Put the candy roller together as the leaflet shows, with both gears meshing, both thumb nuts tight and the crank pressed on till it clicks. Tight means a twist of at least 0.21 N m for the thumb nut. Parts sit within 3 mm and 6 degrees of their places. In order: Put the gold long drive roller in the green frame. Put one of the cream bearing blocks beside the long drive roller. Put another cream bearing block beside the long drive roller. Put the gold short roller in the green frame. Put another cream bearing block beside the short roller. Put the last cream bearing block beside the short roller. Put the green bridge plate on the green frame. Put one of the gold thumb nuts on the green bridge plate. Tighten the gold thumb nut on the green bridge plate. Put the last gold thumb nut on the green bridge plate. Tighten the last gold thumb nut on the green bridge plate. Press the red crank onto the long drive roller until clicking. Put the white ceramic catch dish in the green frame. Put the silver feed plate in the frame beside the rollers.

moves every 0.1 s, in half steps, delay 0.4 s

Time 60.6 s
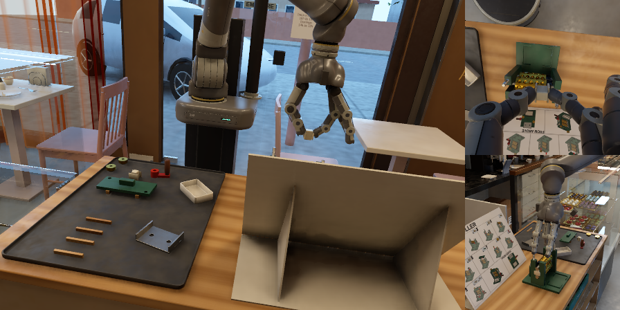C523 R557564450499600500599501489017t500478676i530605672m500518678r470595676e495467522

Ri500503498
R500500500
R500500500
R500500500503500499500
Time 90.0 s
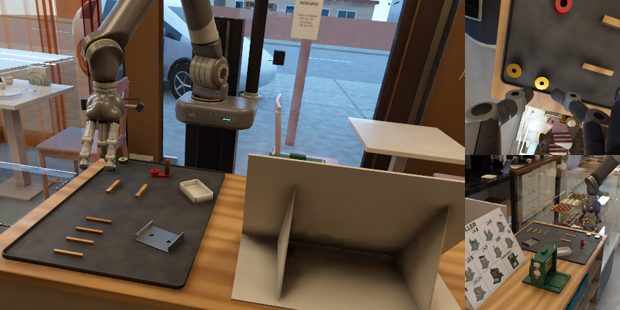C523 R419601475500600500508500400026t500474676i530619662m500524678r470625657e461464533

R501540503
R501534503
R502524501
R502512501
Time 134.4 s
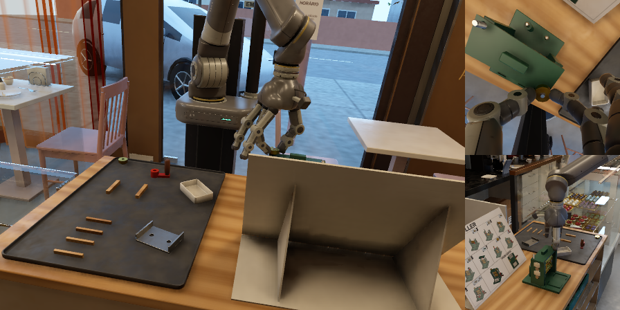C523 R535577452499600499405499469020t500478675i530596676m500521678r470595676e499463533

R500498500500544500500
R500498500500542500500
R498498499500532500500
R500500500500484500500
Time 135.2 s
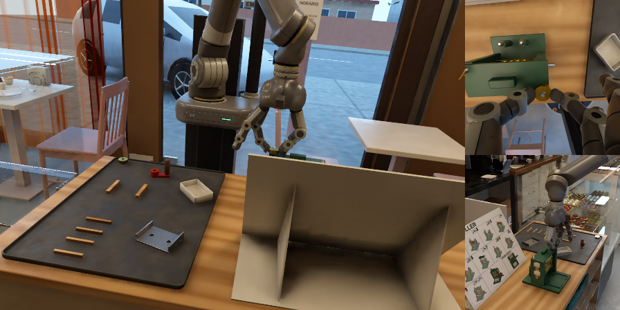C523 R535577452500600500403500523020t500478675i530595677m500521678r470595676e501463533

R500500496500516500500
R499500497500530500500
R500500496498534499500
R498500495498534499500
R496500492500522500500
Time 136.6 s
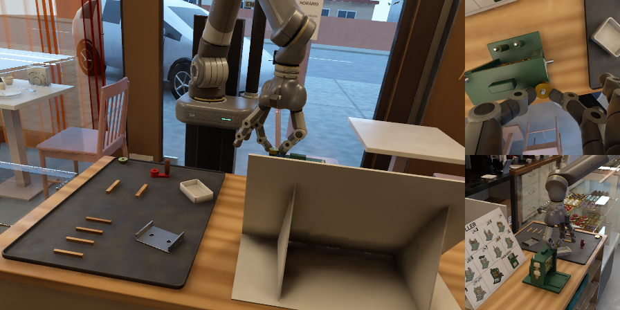C523 R535578453500600501409500541018t500479675i530595677m500520677r470595676e502463534

R499500497
hold
hold
R495500490t500513495m500477490
R492500486497500501500t500499500m500499500
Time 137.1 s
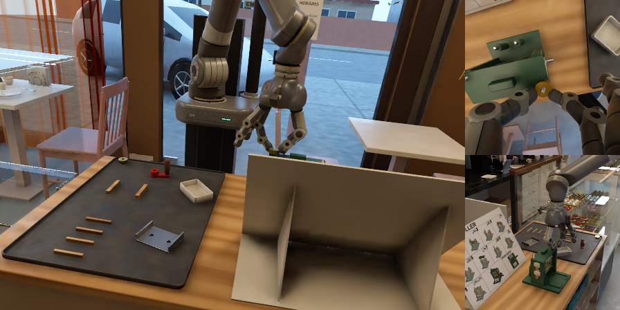C523 R536577454500600501409500541015t500480674i530595677m500519677r470595676e502463534

R492498486t500498500m500501500
R492496488t500498500m500502500
R493486491t500498499m500502499
R492470499500496500500t500496500i500509496m500503500r500509496
R479448509500484500500t500495501i500517491m500504500r500517491
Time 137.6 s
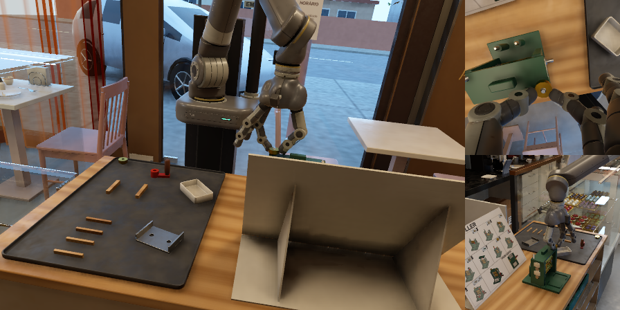C523 R536577453500600501409500541019t500479675i530595677m500521678r470595676e502463534

R458440516500470500500i500517490r500517490
R426472526500448500500i500514491r500516489
R406514533500428500500i500512491r500514489
R405530533502422501500t500499500i500510491r500511491
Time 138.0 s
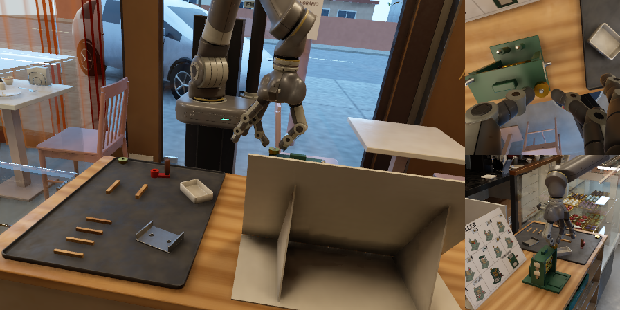C523 R534572452500600500408500539026t500475675i530599675m500524678r470599674e501463535

R413528532502422501500i500506495
R421528528502422501500t500499500i500505496r500504497
R423526525499422502500
R427526524499422502500i500504496
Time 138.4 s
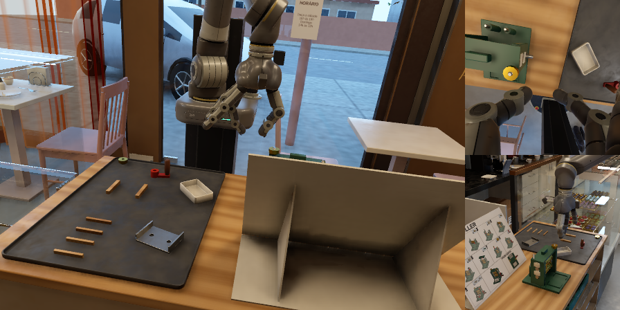C523 R517569458500600499400500495032t500472676i530618663m500527678r470619661e493459544

R431524525502422501500
R431524524502422501500i500503497
R432522522499422502500i500505496
R434520522499422502500
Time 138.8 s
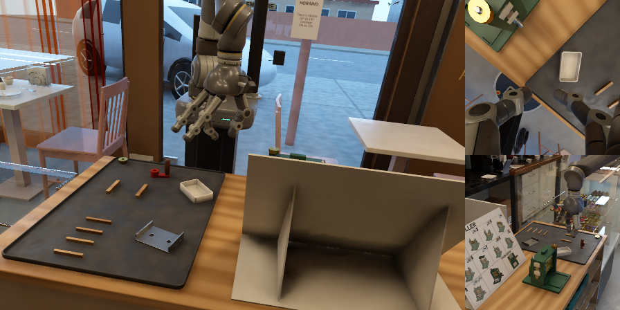C523 R499575464500600499421500439033t500471676i530622660m500527678r470625657e487457549

R436520523500424500500i500503497
R437520521502426501500
R435520521501426503500
R434522522499426502500
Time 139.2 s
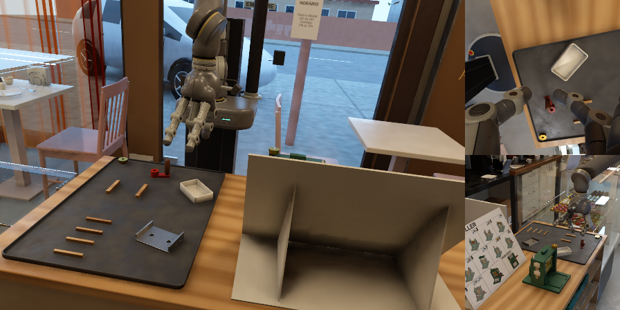C523 R484580469500600499470500405033t500471676i530623658m500527678r470625657e484457552

R434524522500426500500
R431526524502426501500
R431526524499428502500
R430524523499428502500
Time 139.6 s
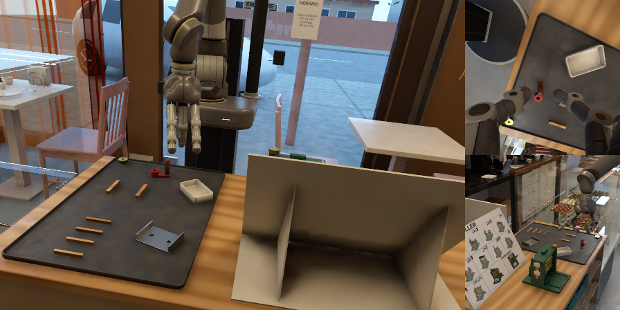C523 R470585474500600500528500404033t500471676i530625657m500527678r470625657e482456552

R426524526499430502500
R424526525500434500500
R422526526501436503500
R414528530501438503500
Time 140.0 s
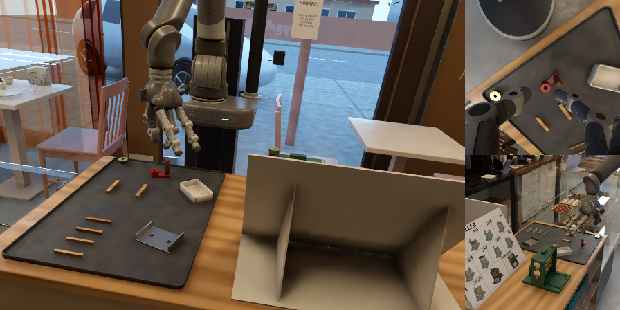C523 R454591479500600500575500434033t500471676i530625657m500527678r470625657e480457550

R414528530499446502500
R436522523500470500500
R463514514
R485506505
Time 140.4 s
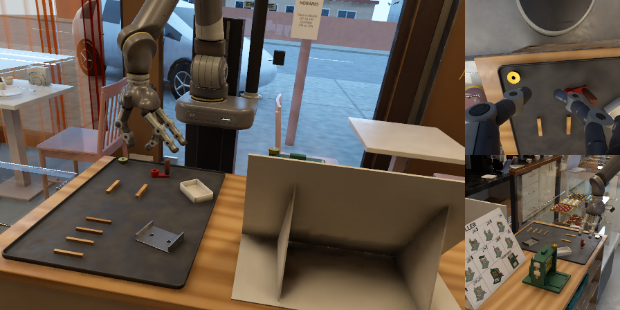C523 R437597485500600500598500480033t500471676i530625657m500527678r470625657e476458546

R497500501499500502500
hold
hold
R499514497
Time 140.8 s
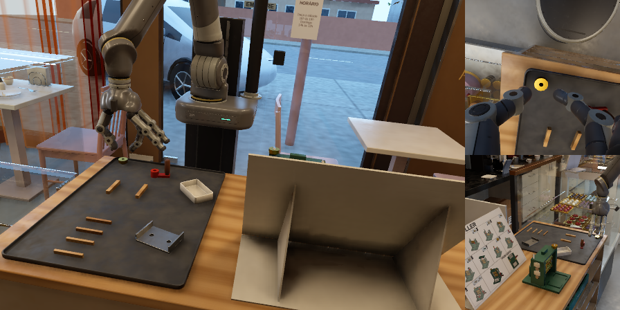C523 R425601490501600500600499499033t500471676i530625657m500527678r470625657e470460540

R498528495
R498534495
R499530497
R499522502
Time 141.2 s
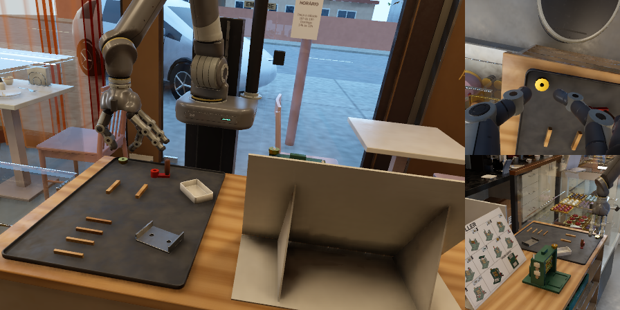C523 R425601490500600500600500499033t500471676i530625657m500527678r470625657e470460541

R499514502
R504508501
R508504501
R513502500
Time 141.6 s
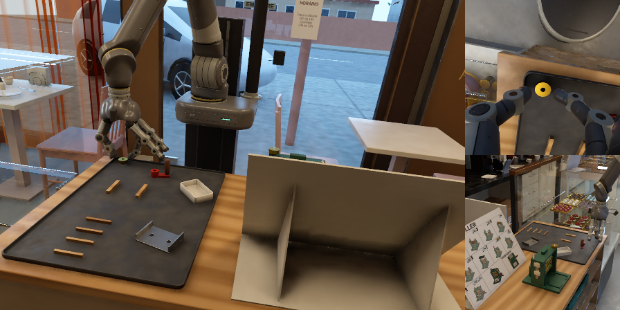C523 R424608489500600500600500499033t500471676i530625657m500527678r470625657e467462535

R517502500
R515500499
R515500501
R511500500
